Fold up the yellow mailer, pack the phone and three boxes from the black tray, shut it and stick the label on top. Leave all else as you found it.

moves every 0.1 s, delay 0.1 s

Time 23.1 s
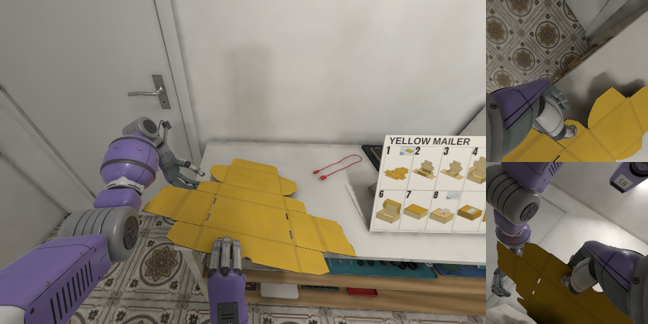C542 R489601294493524597498403524000t516543621i520556625m504553624r488550620e566609220 L466615356591540486541409503043t515481624i521424625m504423625r487423622e440580288

Rt502528484i499474486 L529506494e502509493
L530507494e501508493
L529507495e500506495
L526507494e500505496
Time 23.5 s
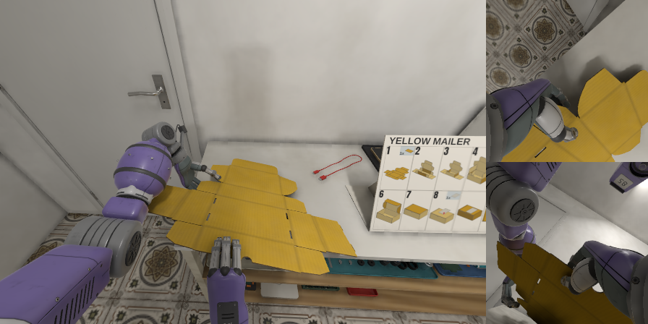C542 R489601294493524597499403524000t516543621i520555625m504553624r488550620e566609220 L479618353591540486540409503045t515483624i521423625m504423625r487423622e440583285

L515504497e499502497
L505501499
hold
hold
Lt500497501i500503500m500504500r500503500
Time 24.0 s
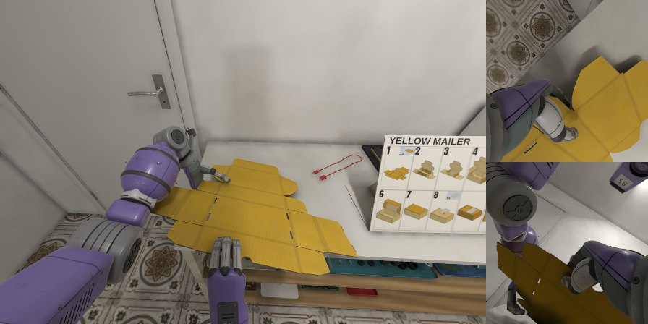C542 R489601294493524597498403524000t516543621i520555625m504553623r488550620e566609220 L483619352591539486540408503045t515483624i521423625m504423625r487423622e440584285

Rt501528485 Lt500495501i500505500m500505500r500505500
Lt500495500i500505500m500505500r500505500
Lt500495500i500505500m500505500r500505500
Lt500495500i500505500m500505500r500505500
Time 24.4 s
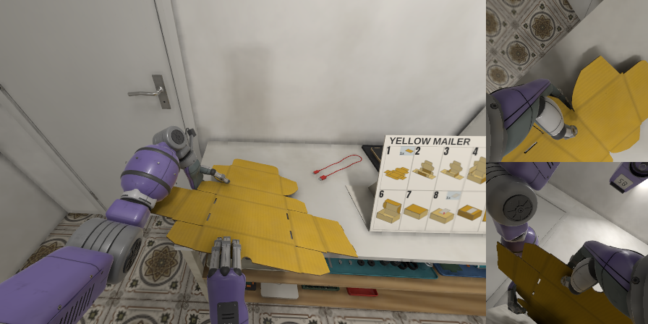C542 R489601294493524597498403524000t516543622i520555625m504553623r488550620e566609220 L483619352591539486540408503034t515478624i521429625m504429625r487428622e440584285

Lt500496500i500505500m500505500r500505500
Lt500495500i500505500m500505500r500505500
Lt500495500i500505500m500505500r500505500
Lt500495500i500505500m500506500r500505500
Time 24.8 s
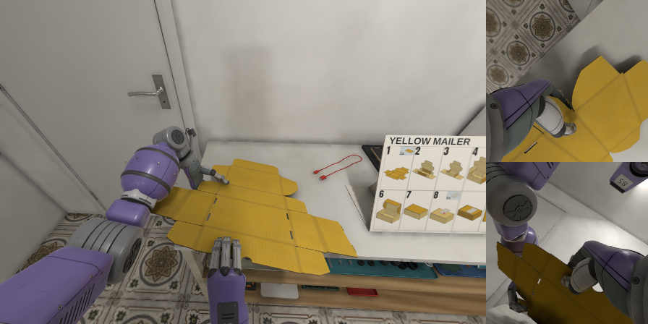C542 R489601294493524597498403524000t516543622i520555625m504553623r488550620e566609220 L483619352591539486540408503022t515472625i521435625m504436626r487434622e440584285

Lt500495500i500505500m500506500r500505500
Lt500495500i500505500m500506500r500505500
Rt501527486i499474485r501497499 Lt500495500i500505500m500506500r500505500
Lt500495500i500505500m500506500r500505500
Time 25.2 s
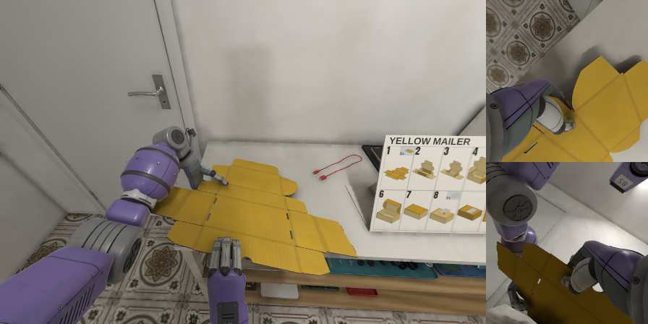C542 R489601294493524597498403524000t516543622i520555625m504553623r488550620e566609220 L483619352591539486540408503009t515466625i521441626m504443626r487441622e440584285

Lt500495500i500506500m500506500r500505500
Lt500495500i500506500m500505500r500505500
Li500505500r500505500
Lt501486495i499508497m500503498r500507500
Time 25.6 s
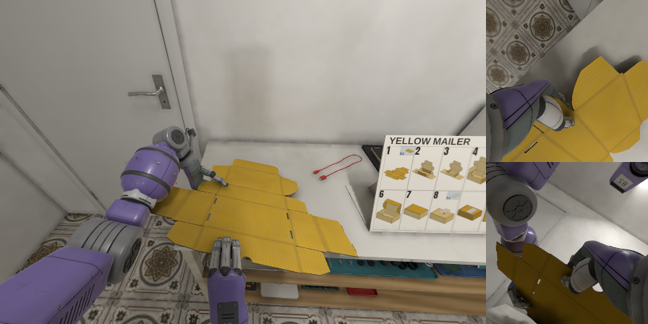C542 R489601294493524597498403524000t516543622i521555625m504553623r488550620e566609220 L483619352591539486540408503001t515463625i521446626m504449626r487446622e440584285

Lt503473487i499515492m500506495
Lt504465481i498519489m501509494
Lt504468483
Lt503468483i497521490m501510495r501506497
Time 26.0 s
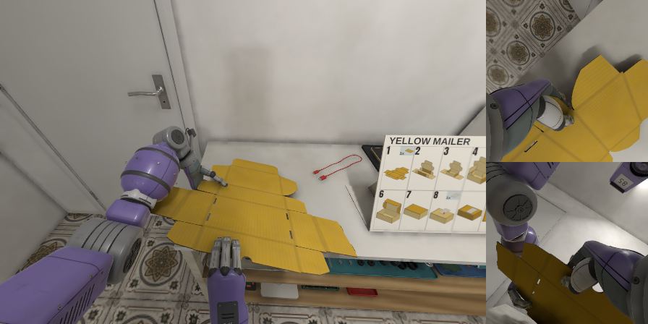C542 R489601294493524597499403524000t516543622i521555625m504553623r488550620e566609221 L483619352591539486540408503000t517459624i523446625m505449625r487451622e440584285

hold
Lr502506497
hold
R500501500 L500501500501500500500
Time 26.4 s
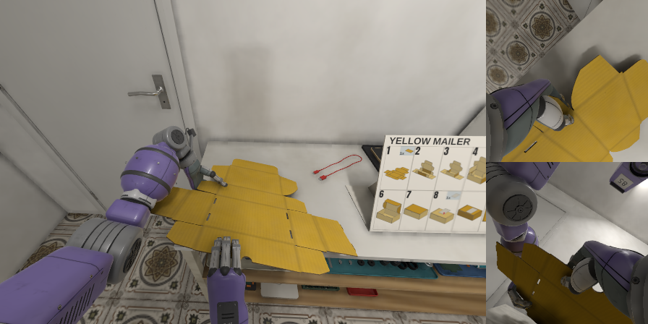C542 R489601294493524597499403524000t516543622i521555625m504553623r488550620e566609220 L483619352591539486540408503000t516459624i520446625m504449625r488452622e440584285

R500506499499500500500 L500501501506501499500
R500512498498500500500 L500501501510503497500
R500514497497500500500 L500501499513504497500
R501514498496500499500 L500501499513504497500i499522489r500504498
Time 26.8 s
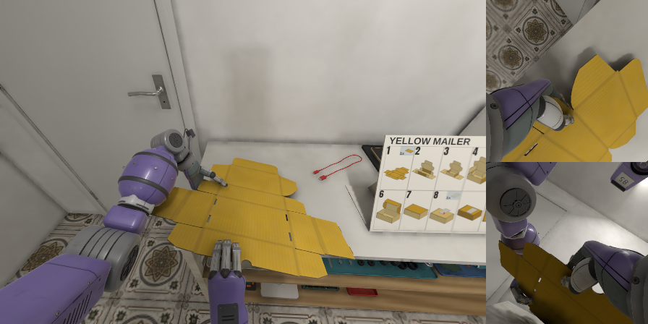C542 R489605293493526596499403526000t516543622i521555625m504553623r488550620e565609220 L483619352592538488537408490000t516459624i520446626m504450625r488454621e439588281

R501514498496500499500 L500500498513504497500
R501514498497500500500e501500501 L500500497513504497500
R501515498497500500500 L500501496514504497500t500469484i497523489m501508496r500501499
R500515500496500499500 L500501496514504497500
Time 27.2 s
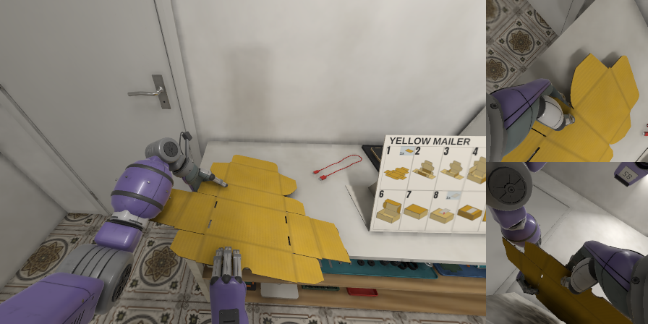C542 R489611292493531595498405531000t516542622i520555624m504552623r488549620e566609219 L483620352592537491533411469000t519459624i522445626m504451624r488456620e436593274

R500514500 L500500495513504497500
R500515500497501500500 L500501493514504497500t498470484i497525488
R501514501496501500500t500530484 L500503492515504497500
R501514502496500499500 L500503490515505498500
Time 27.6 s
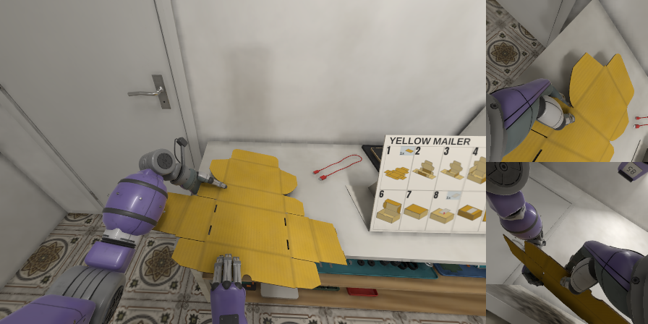C542 R489617290493535593498406535000t516541623i520554624m504552623r488549619e565609218 L483620350593535494528418450000t519457623i521444626m505451625r488456620e434597266

R501514503497500499500 L500503489516506498500t497472485i498526487r500501500
R501515503497500500500 L500504489518506498500
R501514504497501500500 L500505488519506498500t494474486i498528486
R501513504496501499500 L500506487519506498500
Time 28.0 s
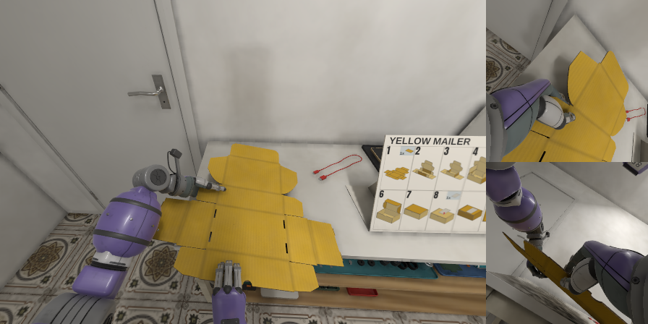C542 R489624289493540592498408539000t516540623i520553623m504551622r488548619e564609217 L482620348594534497522434428000t522455623i522442627m505451625r488457620e432602257

R501513505496501499500i499477487m501493496 L500507486518506499500
R501514506497500499500 L500508485518506499500t491475487r501501500
R500514507497500500500t501533482i499479488m500494497 L500509484518505499500
R500512507497501500500 L500510484517504500500
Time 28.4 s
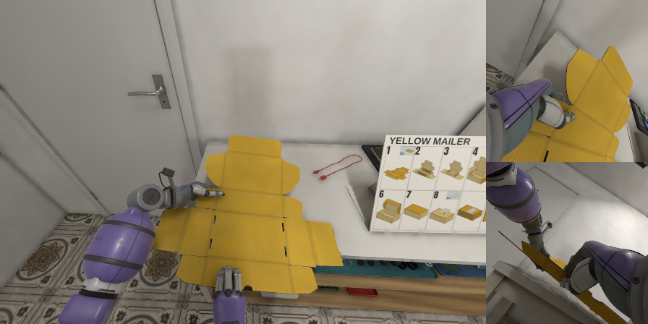C542 R489630289493544589497410544000t515539623i520551623m505551622r489548619e563609216 L481622344594533501516456412000t521455623i522443627m504449626r488455621e431605247

R500510506 L501509484517503500500t490476487m500510494r501504498
R501506506499500500500 L502506485516502500500i497528486r501507496
R501503506499500500500 L502504487514503501500t490477487m501513493r502509495
L502502488513503501500m503514492r502511494
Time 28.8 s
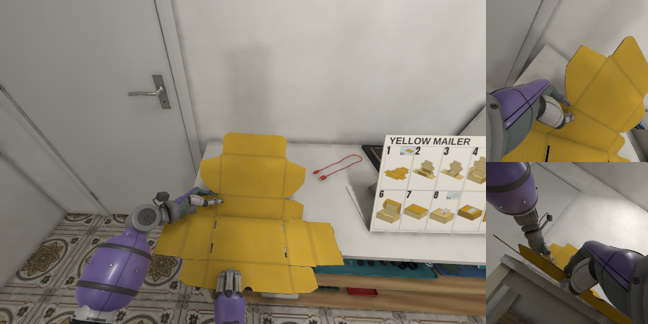C542 R490633289494546588497411546000t515538623i520551623m504551622r488549619e563609216 L481624339594533507514480403000t519455623i521444626m501447626r487450623e431607238

L502501488513503502500
Rt503535481i499481489m501495497 L502502488513503502500t491476487i498526487r502513493
L502502488513503503500t490476487i498524488m500513493r503514492
L502503488512503504500
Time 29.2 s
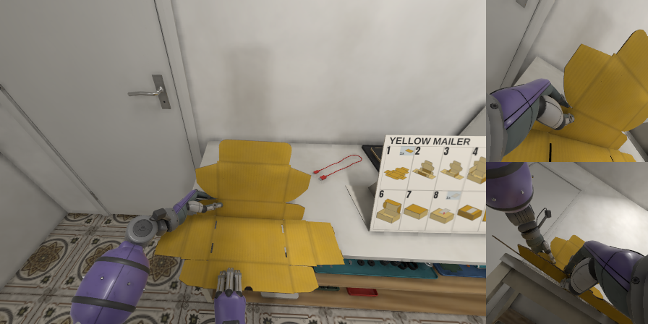C542 R490634289494547588497412547000t515539623i521551623m504551622r488549619e563609216 L481623336593534511511502401000t517457623i521446626m506447626r485449624e432608232

Lm499512493r506515491
L502503495501502501500
Lr507517490
hold
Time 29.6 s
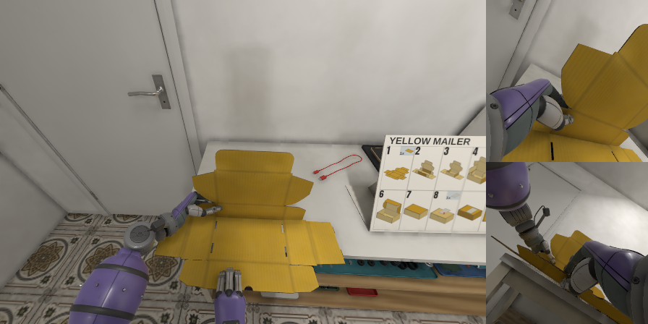C542 R490634289494547588497412547000t515539623i521551623m504551622r488549619e563609216 L481623335593535512509510401000t516458623i520446625m506447626r484449624e433608231

hold
Li499522490r502516490
hold
Li499521490m499512494r500514491
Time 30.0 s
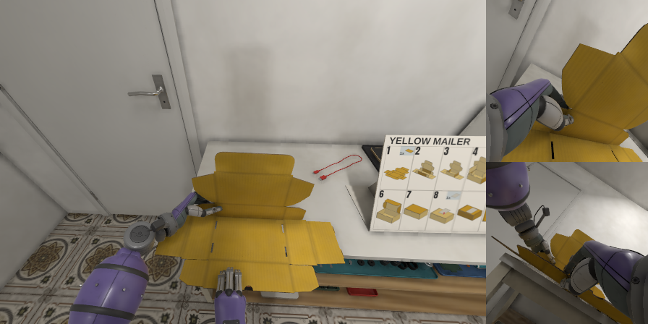C542 R490634289494547588497412547000t515539623i521551623m504551622r488549619e563609216 L481623335593535512509509401000t516459624i520447626m506447626r492448623e432608231

Lr498512492
hold
Rt504535481i499481490m500495498r500498499 Lt494474487r501514491
hold
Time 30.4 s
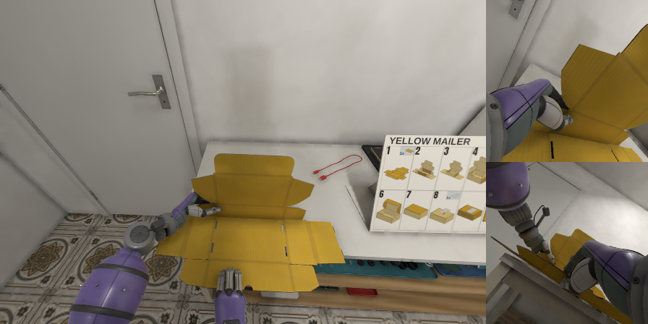C542 R490634290494547588497412546000t515539623i521551623m504551622r488550619e563609216 L481624334593535512509509401000t515459623i520447626m506447627r488447622e432608231

L502503497500500501500
L501503493505500502500
L501504490509501503500
L501505489510503504500
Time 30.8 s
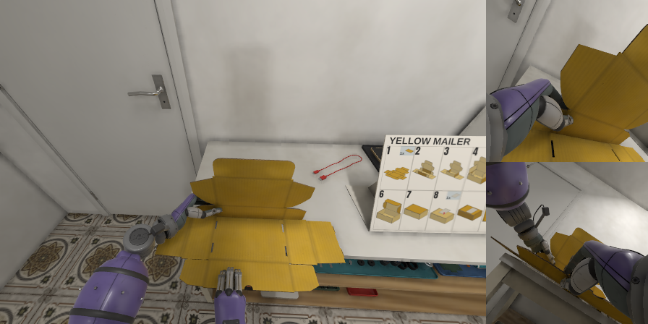C542 R490634289494547588497412546000t515539623i520551623m504551622r488550619e563609216 L481624333592536515509517402000t514459624i520447625m506447627r488447622e434609229

L502505489510504504500t496474487i499519490m499512493r502515490
L502506489511504504500
L502507489511504504500e499499495
L502506490510505504500t498473487i498516492e494498497
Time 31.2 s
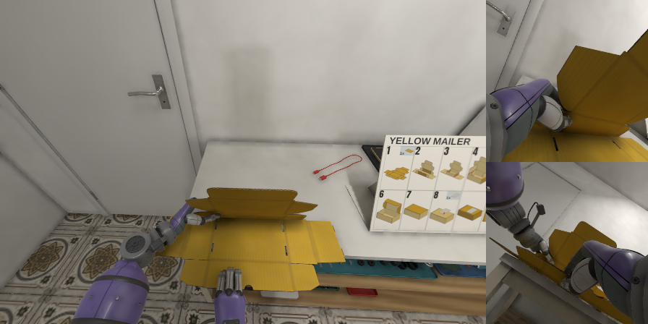C542 R490634290494547588497412546000t515539623i520551623m504551622r488550620e563609216 L481625329591538516502535406000t513460624i521449624m503448626r487447622e435609227

L501506491510505505500
L501507491510504505500t499472487i498514494
L502508491510504505500
L502508491510505504500t500471487i495511495e497499500
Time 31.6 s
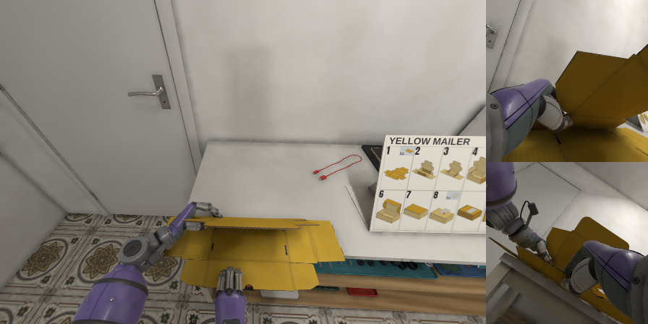C542 R490634290494547588497412546000t514539623i520551623m504551622r488550620e563609216 L481627327590540517495548412000t512461624i526451624m503448626r487447621e435609226

L501508492510505504500t501469486i493508496e493498502
L501509492510505505500t503470486i494510495e497499502
L501510493508504504500t503472487i498515493e501501501
Rt505536480i499482490m501496498 Li499518492m502514493
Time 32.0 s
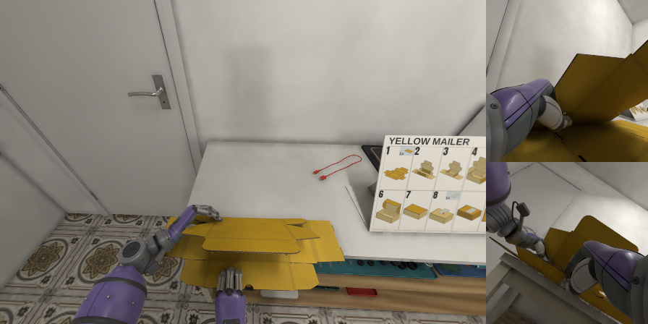C542 R490634290494547588497412547000t514539623i520551623m504551622r488550620e562610217 L481628324589543518485563424000t511459624i517447625m502446626r487447621e434609228

R499498503 Lt503474488i502519491
Lt508468483i502520490m503513493r501504499
Ri498483491 L501508495
Rt502523490i499490495m500497499r500499499 L501508495
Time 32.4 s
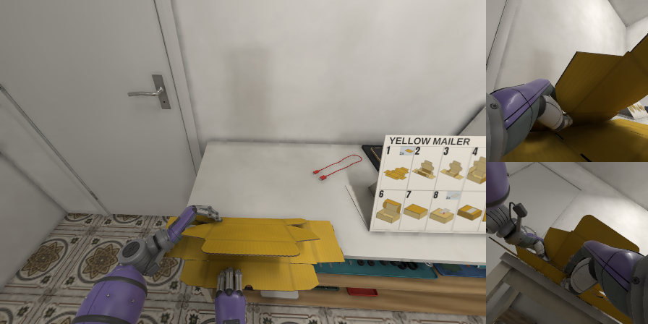C542 R490634290494547588497412547000t515539623i522551623m505551622r488550620e563609216 L480629324589543518485564424000t513459624i522447626m501446626r487446622e434609228

R499498502t500504499i500498499m500499500r500499500 L502509495498500501500t505469483r501506497
R499497497t500499500i500501500m500501500r500501500 L502509495
R500495487t500499500i500502500m500502500r500502500 L502509494498500501500
R503494479t500500499i500503500m500503500r500503500 L502510495t505469483i497520490r501505498
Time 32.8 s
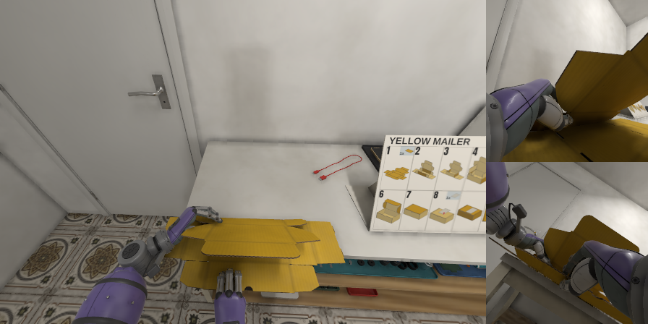C542 R490633287494547588497412547003t515534624i522551623m505552622r488551619e563609215 L480629324588543519486564424000t514458623i523447626m501446626r487446622e435609227

R507494475t500501499i500503500m500504500r500504500
R517495478499500500500t500497499i500509501m500509501r500510501 L501511497
R534497486497499500500t500491499i500516502m500515502r500516502
R547499494497498499500i499514502m499513502r500515502
